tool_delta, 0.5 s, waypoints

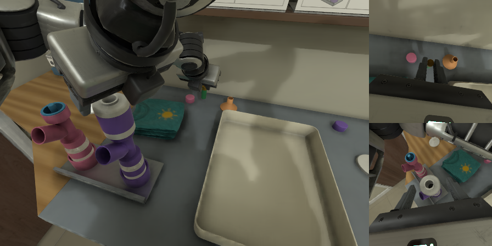R -107 142 216, -48 75 45, 69 1 73, 76. L 66 295 498, 27 75 61, 91 0 -41, 16. Base. Head 15 43. Camera 393, 0 68 73, 100 0 0

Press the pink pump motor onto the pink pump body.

R469579433484479544500 L500500500500500500484 B500500500
